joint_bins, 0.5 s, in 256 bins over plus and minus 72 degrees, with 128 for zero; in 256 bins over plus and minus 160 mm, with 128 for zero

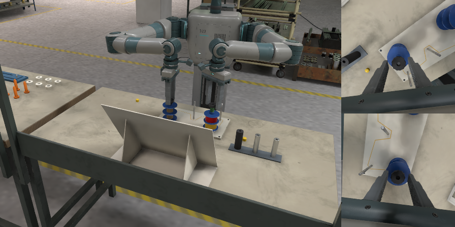R joints 89 34 -82 105 -89 98 168, 586 -150 126, 0 0 -100, 99 -12 0, 52. L joints 93 21 -85 91 -87 96 -148, 629 56 148, 0 0 -100, -62 -78 0, 52. Torso joints 680. Base. Camera 1898 99 787, -86 -16 -48, -20 98 2

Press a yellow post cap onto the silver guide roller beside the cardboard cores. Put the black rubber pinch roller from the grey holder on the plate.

132 133 132 133 133 133 94 103 131 131 129 119 130 131 136 103 128 128 128 128
